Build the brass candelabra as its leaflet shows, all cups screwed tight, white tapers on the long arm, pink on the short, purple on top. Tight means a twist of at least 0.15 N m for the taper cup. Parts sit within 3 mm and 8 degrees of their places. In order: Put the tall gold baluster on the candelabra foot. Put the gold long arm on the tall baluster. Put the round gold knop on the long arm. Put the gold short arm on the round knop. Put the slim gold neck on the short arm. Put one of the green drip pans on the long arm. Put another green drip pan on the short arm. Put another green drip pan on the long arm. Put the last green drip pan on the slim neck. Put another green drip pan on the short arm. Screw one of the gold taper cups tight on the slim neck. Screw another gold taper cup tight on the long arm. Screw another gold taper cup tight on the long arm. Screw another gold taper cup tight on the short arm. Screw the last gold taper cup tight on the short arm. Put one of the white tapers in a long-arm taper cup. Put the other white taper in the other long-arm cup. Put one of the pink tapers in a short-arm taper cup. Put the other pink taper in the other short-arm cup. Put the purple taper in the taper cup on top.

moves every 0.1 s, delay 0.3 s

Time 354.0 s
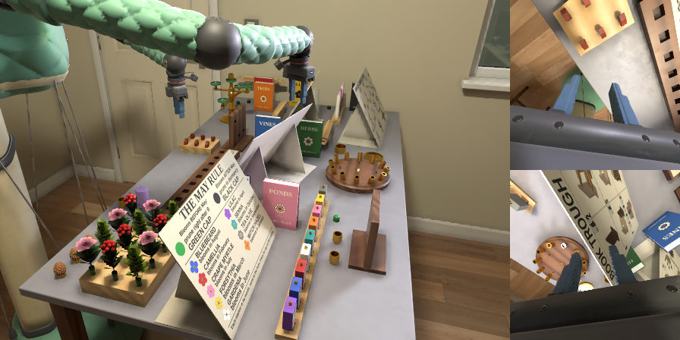C528 R541611587501600501424500565044e473538477 L421642631500600500546500411044e349575731

R513494432499463500500 L478503439499510500500
R512493436499464500500 L479501442499509500500
R512494435500464500500 L478502441500510500500
R511497438500466500500e489492476 L480503442500510500500
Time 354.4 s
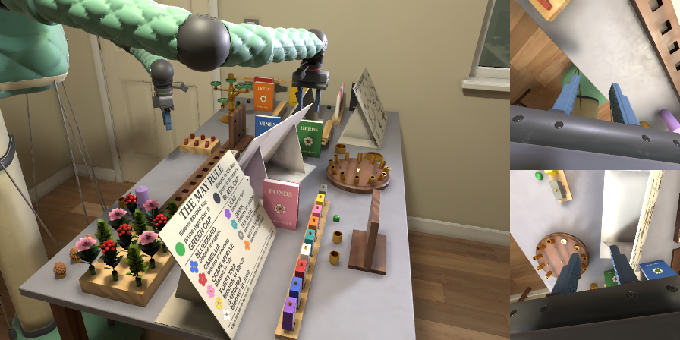C528 R547610559500600501402500519044e467534458 L413644605500600501533500406044e361584717

R511501438500466499500 L480505441500509500500
R513506438500466499500 L480506440500509500500
R512513440499467500500 L480506442500509500500
R511521443499468500500 L479509441499508500500
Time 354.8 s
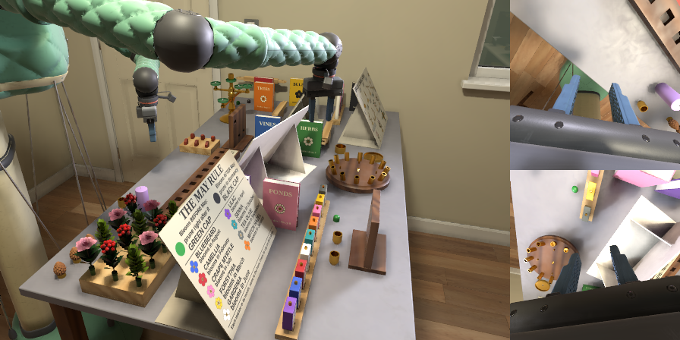C528 R552609535500600501403500474044e462531446 L405645583500600500521500402044e371591704

R509526448499470500500 L478513442499507500500
R506531456500473500500 L478515445499507500500
R504535463500475499500 L481516450500506500500
R504543469500476499500 L486519461500505500500
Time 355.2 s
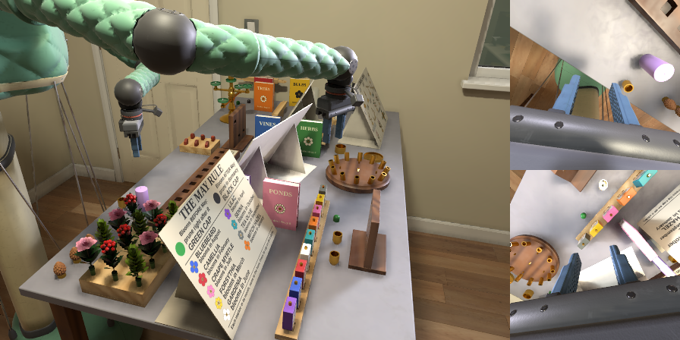C528 R557615510500600501427500432044e455530437 L397649558500600501508501400044e381599682

R504551472499475499500 L489521471499504500500
R504556480499476500500 L493519484
R503555487500479500500e510528527 L497515492499501500500
R501550493500482499500e511527528 L498508498
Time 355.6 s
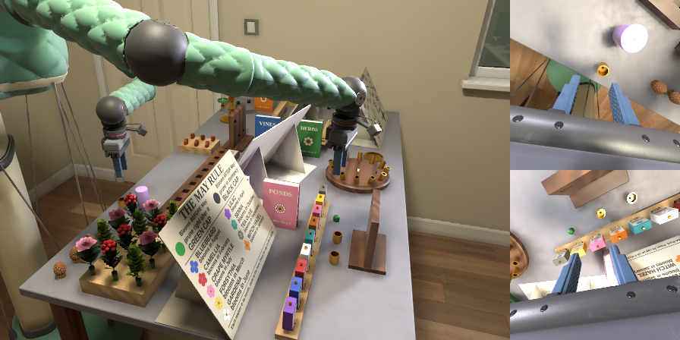C528 R560634491500600501462501408044e453537435 L389657535499600501499501400044e385607659

R499540495500486499500 L498502500
R497528498500490499500 L498499500
R497517499500494499500
R498507500
